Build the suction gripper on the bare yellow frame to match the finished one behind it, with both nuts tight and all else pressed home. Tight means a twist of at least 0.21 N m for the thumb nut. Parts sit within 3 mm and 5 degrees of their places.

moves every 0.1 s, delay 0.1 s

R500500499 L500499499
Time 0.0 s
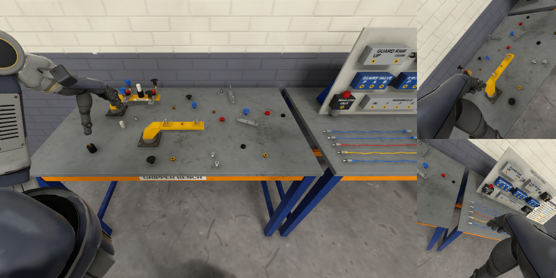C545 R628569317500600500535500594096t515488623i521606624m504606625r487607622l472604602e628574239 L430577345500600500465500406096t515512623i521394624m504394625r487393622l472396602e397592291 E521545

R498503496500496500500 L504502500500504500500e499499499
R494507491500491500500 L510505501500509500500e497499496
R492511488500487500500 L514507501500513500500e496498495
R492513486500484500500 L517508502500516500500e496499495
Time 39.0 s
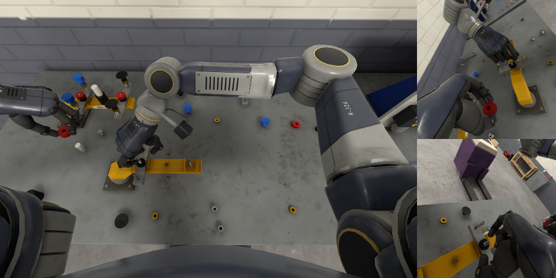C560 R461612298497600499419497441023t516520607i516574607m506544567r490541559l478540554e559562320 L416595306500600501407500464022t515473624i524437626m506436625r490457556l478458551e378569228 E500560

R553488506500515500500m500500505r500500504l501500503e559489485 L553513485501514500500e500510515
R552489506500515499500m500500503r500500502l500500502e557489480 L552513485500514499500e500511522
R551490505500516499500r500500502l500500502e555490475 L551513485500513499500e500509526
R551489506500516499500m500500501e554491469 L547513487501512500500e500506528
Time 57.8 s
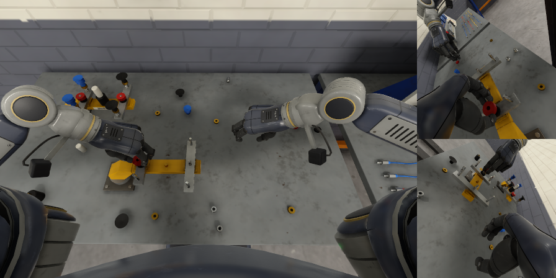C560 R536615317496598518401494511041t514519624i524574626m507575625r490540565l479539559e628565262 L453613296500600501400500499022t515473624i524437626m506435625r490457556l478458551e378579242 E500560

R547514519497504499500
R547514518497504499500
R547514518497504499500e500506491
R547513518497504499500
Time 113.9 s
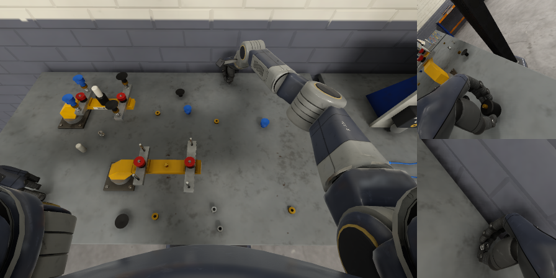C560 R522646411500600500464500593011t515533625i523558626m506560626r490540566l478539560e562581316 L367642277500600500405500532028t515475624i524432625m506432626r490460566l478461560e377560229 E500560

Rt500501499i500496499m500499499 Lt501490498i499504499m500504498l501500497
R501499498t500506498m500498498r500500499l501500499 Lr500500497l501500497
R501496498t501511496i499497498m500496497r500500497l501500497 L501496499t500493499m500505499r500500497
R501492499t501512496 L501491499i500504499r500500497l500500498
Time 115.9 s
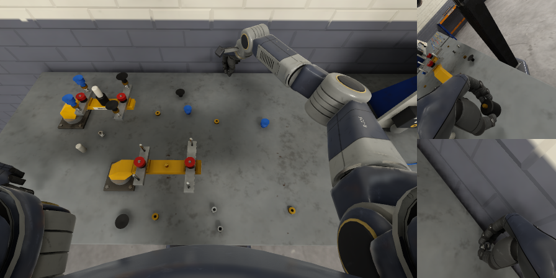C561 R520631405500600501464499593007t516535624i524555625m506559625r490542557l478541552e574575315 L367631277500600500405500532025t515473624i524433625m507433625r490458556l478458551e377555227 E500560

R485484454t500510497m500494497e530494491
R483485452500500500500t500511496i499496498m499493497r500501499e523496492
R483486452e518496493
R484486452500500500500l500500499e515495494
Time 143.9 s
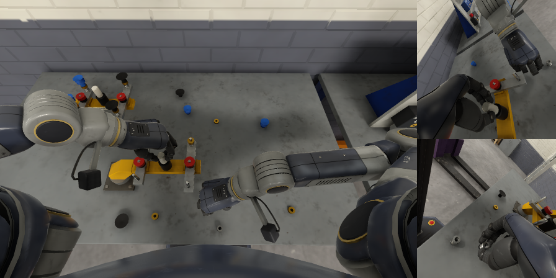C560 R506637270500600501402500481007t515535624i524557625m506557625r490540562l479540556e608586291 L471608297501600502406502465013t515468624i524440625m506440626r490457556l478458551e377545254 E500560

R500496499r500501497l500500498
hold
Rr500501498l500500498
hold
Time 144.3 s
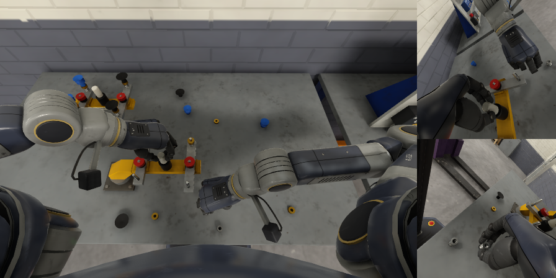C560 R506635270500600501402500481007t515534624i524557626m506557625r490541558l478541553e607585292 L471608297501600502406502465013t515468624i524440625m506440626r490457556l478458551e377545254 E500560

hold
Rr500501499l500501499
hold
L500500499
Rr500501499
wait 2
Rt500509497i499495498 L500502498t500491498m500505498
L500504498t500490497r499500499
Rt500510497 L500505499m500506497
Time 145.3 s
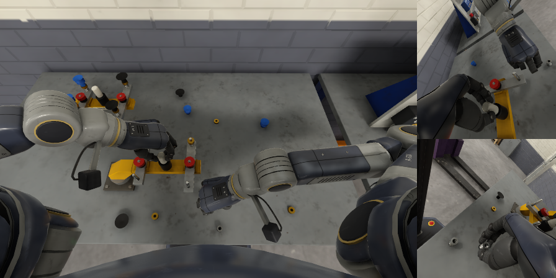C560 R506635270500600501402500481007t515535624i524556625m506557625r490542556l478542551e607585292 L471609297502600502406502465012t515467624i524440625m506440626r490457556l478458551e377545254 E500560

L500505499t501489496i499505498
Rr499501499 L500506499t501487496m500506497
R500497500 L500506499500500500500t501486496i499506498m500507498
R500487500 L500506499m500506498
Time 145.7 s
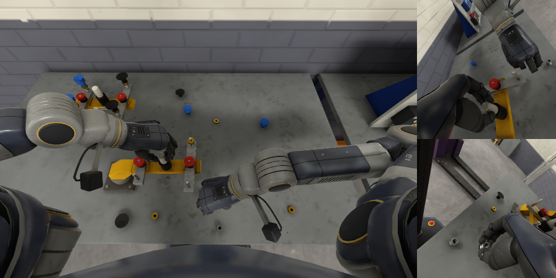C560 R506635271500600501402500481007t515535624i524556625m506557625r490543556l478542551e607585292 L471610297502600503407503465012t515468624i524441624m506441624r489457556l478458551e377546254 E500560

R500474500 Lt501489497i499504499m500504499
R500461502 L499504499t500496499i500501499m500501499
R499453502e494475519 L499503499t500501500i500499500m500499500
R497450503t501511497i499494498m500495498e491473521 L500502499t500502500i500498500m500498500
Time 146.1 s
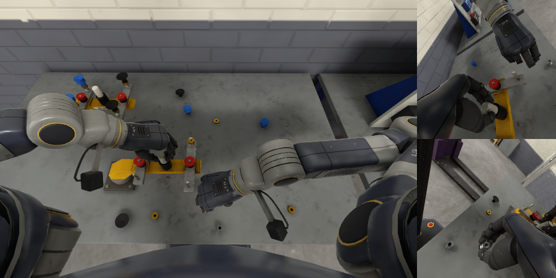C560 R506622271499600501402500481007t515535624i524556625m506557625r489543556l478542551e605578297 L471610297502600503407503465013t515468624i524440624m506441624r489457556l478458551e376546254 E500560

R495449505499500500500t501513496m500494498e489472520 L500498498t500503500i500497500m500497500
R493450508i499493498e487472519 L499484498500499500500t500504500i500496500m500495500
R490452512500500501500i498493497m500493497e486473517 L495471499m500497500e500490486
R486457518e483476516 L482468502500498501500t500509500i500490501m500489501r500502503l501502503
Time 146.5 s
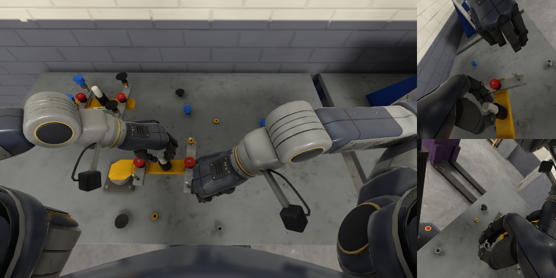C560 R503600274499600500402499481006t515535624i524556625m506557626r489543556l478542551e600565305 L470605297502600502407503464021t514472624i524436624m506437624r489457556l478458551e377543250 E500560

R481465525e481480516 L467472506500496501500i500491501r500501503l501503504
R476480533 L455481510499495500500i500492500m500492500r500502507l500501504
R472495538t501511496i499494498m500494497 L449489511499495500500i500497500m500497500r500501503l500501502
R469506539t500509497i499495498m500495498 L447493511499496500500t501501500i500498500r500500502l500500502
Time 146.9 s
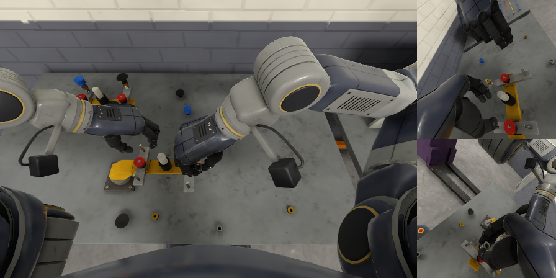C560 R494589287498600500402498481006t515535624i523556625m506557625r489543556l478542551e590562312 L455596300501600502409502458038t514480624i524427625m506427625r490459561l478460555e376550233 E500560

R468511537500500501500t501511496i499494498 L447493512499496501500r500500502e503513475
R466514532t501513496m500494497e472505512 L447493511499496501500l501500502e503506480
R463515528e469501512 L447493510500495501500e503504487
R459515521i498493498e465502511 L447493510500495501500r500500502l501500502e502503491
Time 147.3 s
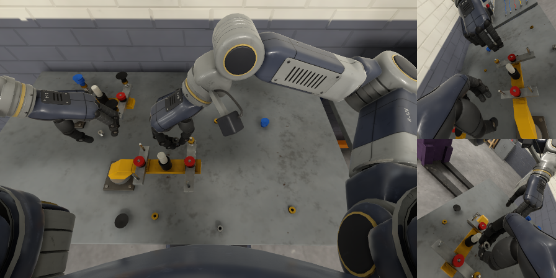C561 R479593302498600499402498481006t515535624i524556625m506557625r489543556l478542551e577562317 L431592304501600502412502453040t515480624i524426625m506426625r490459563l478461557e378553223 E500560

R457517513m499493497e462507509 L446494510499495501500e501501497
R457518507e462506507 L446494510499496501500r500500502l500500502e500497503
R461519503501501502500e465506504 L448494510499496501500r500501501e499498506
R473518500 L450493510499495501500e498497509
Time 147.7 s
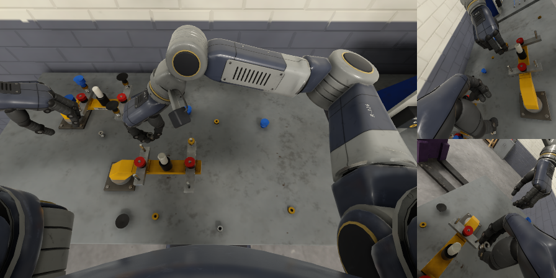C560 R460601307498600499402498481006t515535624i523556625m506556625r489543556l478542551e561565320 L407590309501600501415501447040t515480624i524425625m506426625r490459565l478461559e378554223 E500560

R486515499 L454494510500496501500e497498513
R495509499t501511497i499494498m500495498 L467501508500497501500e497502512
Rt500509497i499495498m500496498 L481508505500498501500e498503508
L492508501
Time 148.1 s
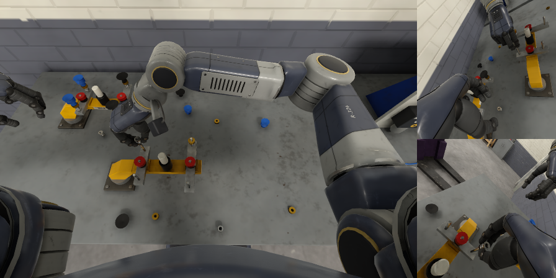C560 R454606307497600500402497482006t515535624i523556625m506557625r489543556l478542551e558567320 L391589312501600500418501442040t515480624i524425625m506426625r490460566l478461559e378554226 E500560

hold
hold
hold
hold
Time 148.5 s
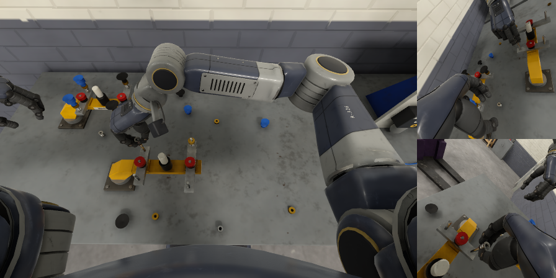C560 R454606307497600500402497482007t514535624i523556625m506557625r489543556l478542551e558567320 L388591313500600500419500442040t515480624i524425625m506426625r490460566l478461559e377555226 E500560

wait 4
R501502499
R501504499
R501504499
R501502499
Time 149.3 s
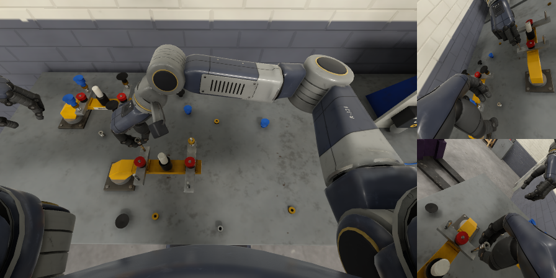C560 R454607307497600500402497482007t514535624i523556625m506557625r489543556l478542551e558568320 L388591313500600500419500442040t515480624i524425625m506426625r490460566l478461559e377555226 E500560

R501501499
R501501499
R501501499
R501502499
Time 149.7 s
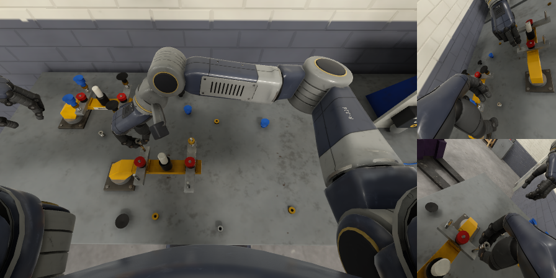C560 R454609307497600500402497482007t514535624i523556625m506557625r489543556l478542551e558568319 L388591313500600500419500442040t515480624i524425625m506426625r490460566l478461559e377555226 E500560

R500502499
R500502499
R501502498
R501502499
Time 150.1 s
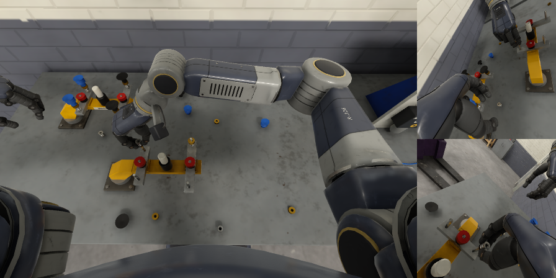C560 R454610307497600500402497482007t514535624i523556625m506557625r489543556l478542551e558569319 L388591313500600500419500442040t515480624i524425625m506426625r490460566l478461559e377555226 E500560

R501501499
hold
hold
R501506499
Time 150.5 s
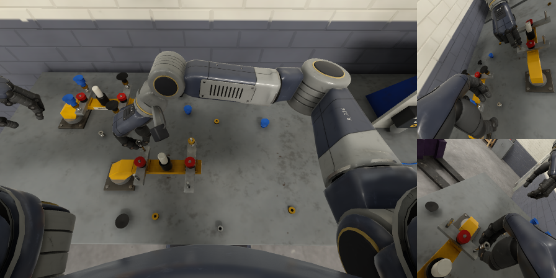C560 R454610307497600500402497482007t514535624i523556625m506557625r489543556l478542551e558569319 L388591313500600500419500442040t515480624i524425625m506426625r490460566l478461559e377555226 E500560

R501512499
R502513499
R502512499 L503498499
R501509499 L512499502500501500500
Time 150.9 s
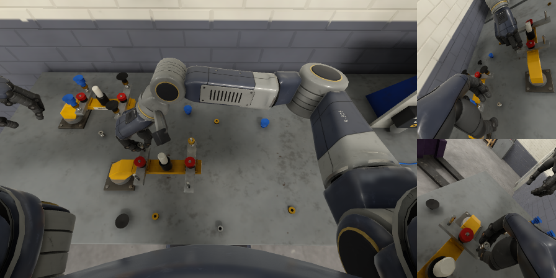C560 R454615307497600500402497482007t514535624i523556625m506557625r489543556l478542551e558573319 L388591313500600500419500442040t515480624i524425625m506426625r490460566l478461559e377555226 E500560

R501507499t501507499i499496499m500496499 L523501506500502500500
R501504499t500502500i500499500m500499500 L535508510500503500500e498501511
R502502499t500499500i500501500m500501500e500499500 L544514513500504500500e498503515
Rt500498500i500502500m500502500e500496501 L548517514500505500500e496506520
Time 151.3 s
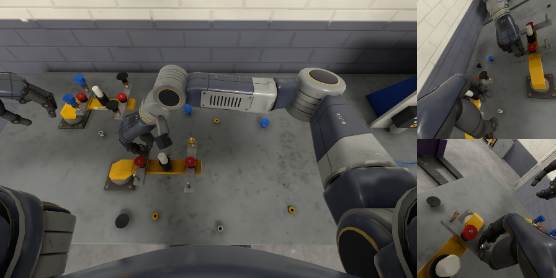C560 R454618307497600500402497482008t515534625i523557626m506557626r489543556l478542551e558574319 L397592316500600500417500444040t515480624i524425625m506426625r490460566l478461559e377555229 E500560

R501497499t500497499i500503499m500503499 L549518514500505500500e497507523
R500485499t500496500i500504500m500504500 L549518514501505500500e498506527
R502470498500499500500t500494500i500509500m500509500r500498503l501498502 L548517514501505500500e499505530
R508459493500496500500i500507500m500507500r501497504l501498503 L548518514501505500500e500504532
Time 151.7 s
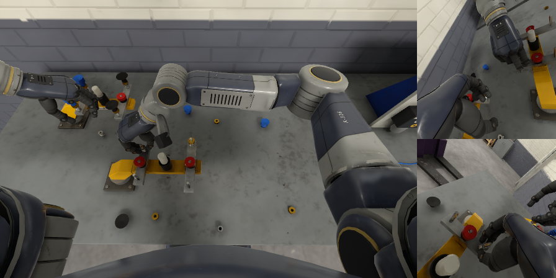C560 R454615307497600500402497482014t514531624i523560625m506560625r489543556l478542551e558571319 L418600323500600500413500450040t515480624i524425625m506426625r490460566l478461559e376557239 E500560

R515456487500494500500r500499504l501498506 L549518515501504500500e503505538
R526468476500492500500t501499500r500499507 L549517514500504500500e505505540
R535484467500491499500 L549517513500505499500e507505540
R540498463500492499500l500500502 L549518514501505499500
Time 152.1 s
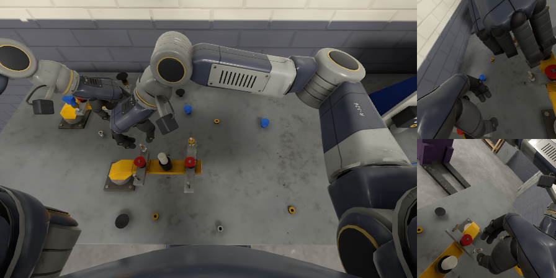C560 R460599302497600500404497474025t514527624i523566625m506567625r490541561l479539557e562564320 L438608330500600499410499457040t515480624i524425625m506426625r490460566l478461559e376558254 E500560

R541507462500492499500r500500502l500500502 L548517514501505500500
R541511462500491499500e530510491 L548517514501505500500e518506544
R540512462500491499500e530510490 L549518514501504500500e522505544
R540512462499491499500e530511488 L548517515501504500500e525507543
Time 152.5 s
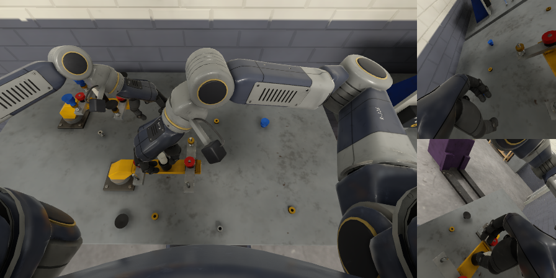C561 R480601284498600500408498460025t515526624i523567625m506567625r490540566l478539559e578568316 L461618338500600500406500465040t515480624i524425625m506426625r490460566l478461559e384561278 E500560

R540514462499491499500e530513486 L548517515500505500500e529509542
R539518463500491499500 L548517514500505500500e532508540
R538523465500491499500 L549518514501504500500e534511536
R534530469500492499500 L548518514501505500500e537513533
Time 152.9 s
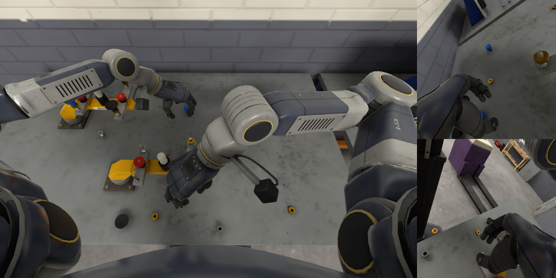C561 R497608269499600500414499448025t515526624i523567625m506567625r490540566l479539559e591574309 L482625345500600499404500471040t515480624i524425625m506426625r490460566l478461559e397565296 E500560

R529537472500492499500 L547518514501505500500e540513530
R522542478500492499500 L545519513501504499500e542513527
R515543484500492500500 L541519512501504499500
R509537491500494500500 L528518509501503500500
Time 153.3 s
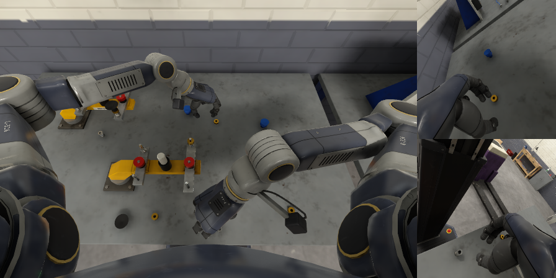C560 R507623259500600500420500440025t515526624i523567625m506567625r490540566l479539559e599580301 L500633351500600499403500477040t515480624i524425625m506426625r490460566l478461559e410569306 E500560

R504526496500496499500 L514515504501502500500
R500514498 L504509501
L500503500
hold
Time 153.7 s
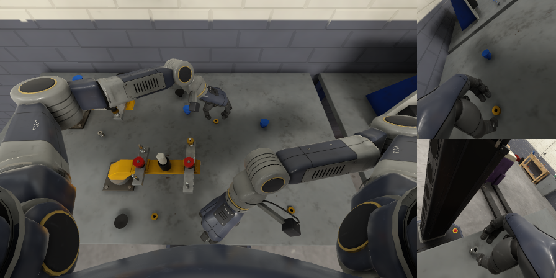C561 R510635257500600500425500434025t515526624i523567625m506567625r490540566l479539559e601585297 L508640354500600500402500481040t515480624i524425625m506426625r490460566l478461559e419574309 E500560

hold
hold
hold
hold
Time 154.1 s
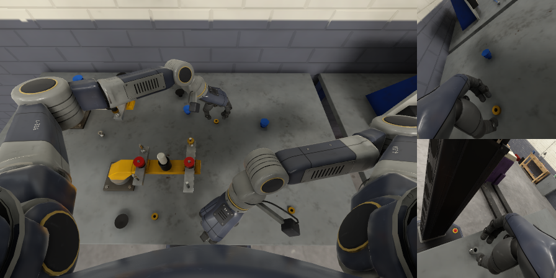C561 R510635257500600500425500434025t515526624i523567625m506567625r490540566l479539559e601585297 L508640354500600500402500481040t515480624i524425625m506426625r490460566l478461559e419574309 E500560

R499500500 L499499499
hold
L499499499
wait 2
Lt500501501i500498501
Lt499508502i498491502m499508497
Lt500519501i496480501m499522480
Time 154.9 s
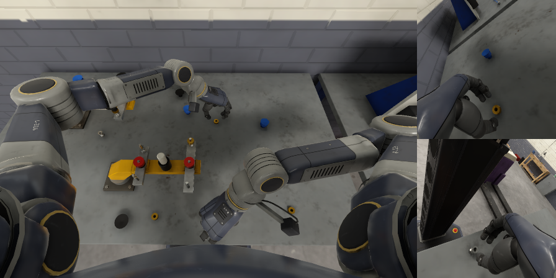C561 R510635257500600500424500434025t515526624i523567625m506567625r490540566l479539559e601585297 L508640354500600500402500481041t515481625i524424626m506426625r490460566l478461559e418574309 E500560

Lt500526499i494477499m500529460
Lt500524497i494481497m501520456
Li495488497
Lm501502490
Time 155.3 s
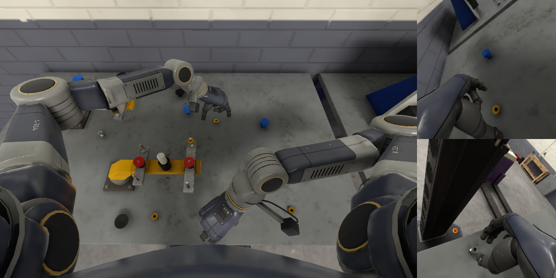C561 R510635257500600500424500434025t515526624i523567625m506567625r490540566l479539559e601585297 L508640354500600500402500481063t515506625i518400626m505455587r490460566l478461559e418574309 E500560

Lm500500496
Lm500500498
R500503498t500499500i500502500m501501500 L500500499t501487502i500508502
R500510498 L500501499t501483500i500511501
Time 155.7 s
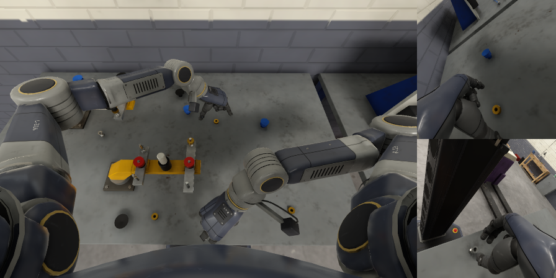C561 R510636257500600500425500434026t515526624i523567625m506567625r490540566l479539559e601585297 L508640354500600500402500480068t515510624i515396624m506456574r490460566l478461559e418574309 E500560

R500517498 L500502499t501485498i500512501
R501520498 L500503499t500490493i500512494
R501518498 L501504499t500490486i500513487
R500513499 L501504499t500490485i500513483
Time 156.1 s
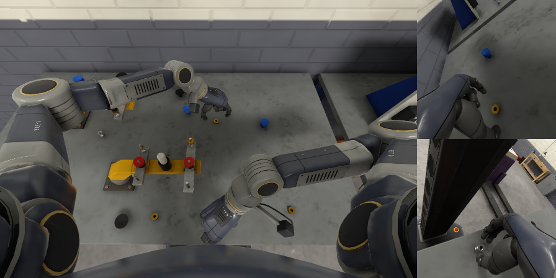C561 R510643257500600500425500434028t515526624i524568625m507568625r490540566l479539559e602588295 L508641354500600500402500481039t516490617i515415620m506456574r490460566l478461559e419575309 E500560

R500508499t500505500i500496500m500495500 L500505498t501489489i501510488
R500504499 L500505498t500495495i501510495
R499502499t500505500m500495500 L500506499i500503499
R499501499t500504500i500496500m500495500 L501506499t501496500i501504500
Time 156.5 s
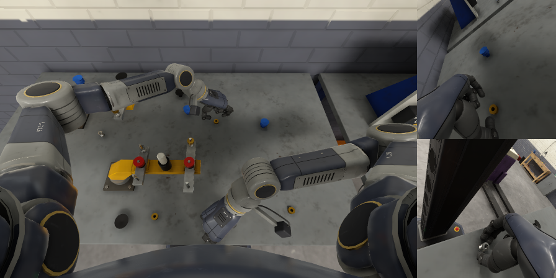C561 R510646257500600500425500434020t515530624i524565625m507564625r490540566l479539559e602588295 L508643354500600500402500480024t516481607i516427608m506456574r490460566l478461559e419576309 E500560

Rt500504500i500496500m500495500 L501506499
R500500499t500504500i500496500m500495500 L500507499e503502501
Rt500504500i500496500m500495500 L500507499t499501499i500502499
Rt500499500i500496500m500499500 L500507499t499499499i500504499m500500497r500499498l501500498
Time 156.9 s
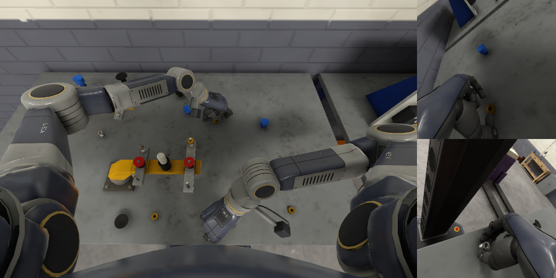C561 R510646257500600500425500434011t515534625i524560625m507558626r490540566l479539559e602588295 L508647354500600500402500481020t517478607i517430608m506456574r490460566l478461559e420578309 E500560

Ri500496500 L500508499t500501500i500501500m500500499r501500500l501500500
Rt500504499i500500499m499497499 L500508499t500499500i500502500l501500500
Rt501511497i500499499m499495498r500500498l500500498 L500506499t500498500i500503500m500500502r500500501
Rt501508498i500501500m500497499r500500497l501500497 L500504499t501489500i501511500l500500501
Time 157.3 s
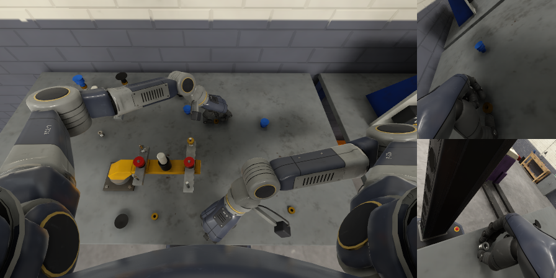C561 R510646257500600500424500434010t515533624i524559625m506557625r490540566l479539559e602588295 L509650354500600500402500480019t516478606i517432607m506456573r491460566l479461559e421579309 E500560

R500498499i499498500 Lt501488500i501511500
R500495499t500505499i499497499m500497499r500500497l501501498 L499500499t501489500i501505500
R500490499i499496499r500500497l500500498 L499500499t500498500
R500485499l500500498 Lt500503498i500503498m500500499r500500499l500500499
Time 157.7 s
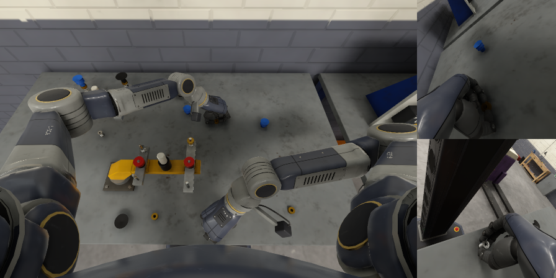C560 R510644257500600500424500435008t516535624i524560625m506557625r490540562l479540556e602588295 L508651354500600500402500480006t517469608i518439608m506456574r490460566l479461560e421580309 E500560

R500483499r500501497l500501498 Lt500502497i501506497m500500497r500500497l500500497
R500482498t500506498 Ll501500497
R500484498l500501498 Lt501496499i501505499m500500497r500500497
R499489499r500501498 Lm500500497r500500497l501499498
